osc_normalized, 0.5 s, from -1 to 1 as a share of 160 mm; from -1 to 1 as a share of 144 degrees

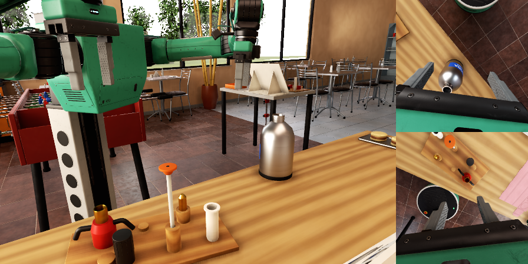R 435 -423 333, 0 0 -100, 0 -100 0, 60. L 584 26 276, -6 -5 -100, -7 100 -5, 110. Camera 781 -760 370, -39 87 -29, 92 40 -4

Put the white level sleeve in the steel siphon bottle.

[0.577, 0.199, -0.271, 0.001, 0.001, 0.000, 0.02, 0.201, 0.155, -0.238, -0.146, 0.143, 0.168, -1.00]
